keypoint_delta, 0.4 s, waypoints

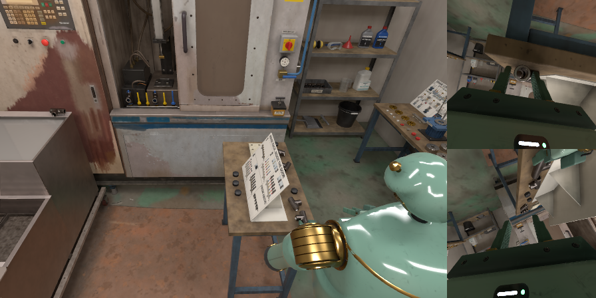R 611 951 818, -37 52 77, -93 -26 -27, 45. L 451 1110 863, 2 54 84, -100 0 2, 43. Base. Camera 1991, 2 61 80, 100 -3 0

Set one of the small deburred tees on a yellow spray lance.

R499500499502501500502501501 L500500501540502499460501500 B500500500
